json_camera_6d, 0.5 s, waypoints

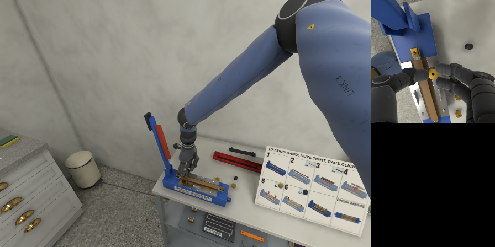R 11 256 842, 0 84 54, 58 -44 68, 11, tips 0 -19 159, 15 13 160, -15 16 160. Camera 765, 0 -84 -54
{"arm": {"position": [0.011, 0.256, 0.842], "rotation": [-0.814, -0.313, 0.490, 0.581, -0.441, 0.684], "gripper": 0.011, "thumb": [0.000, -0.019, 0.159], "index": [0.015, 0.013, 0.160], "middle": [-0.015, 0.016, 0.160]}}

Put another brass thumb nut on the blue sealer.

{"arm": {"position": [0.012, 0.264, 0.848], "rotation": [-0.813, -0.313, 0.490, 0.582, -0.442, 0.683], "gripper": 0.000, "thumb": [0.000, -0.013, 0.156], "index": [0.015, 0.010, 0.159], "middle": [-0.015, 0.008, 0.156]}}
